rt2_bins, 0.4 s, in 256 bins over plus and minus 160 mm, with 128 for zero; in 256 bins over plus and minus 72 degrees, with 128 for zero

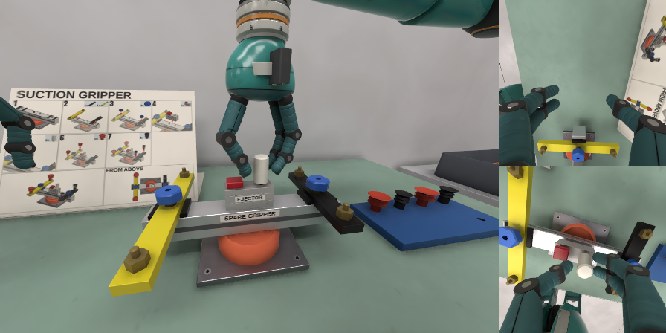R 397 -145 147, 0 0 -100, 7 -100 0, 29, tips 0 -23 145, 12 23 147, -12 23 146. L 484 173 157, 0 0 -100, 97 -25 0, 69, tips 0 44 145, 12 -43 147, -12 -43 147. Base. Head -24 20. Camera 193 -38 227, 86 -38 -34, -41 -91 0

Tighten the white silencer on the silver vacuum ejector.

0 127 128 128 128 128 194 196 128 128 128 128 128 128 128 128 128 128 128 128 128 128 128 114 128 128 128 128 128 128 128 128 128 128 128 128 128 128
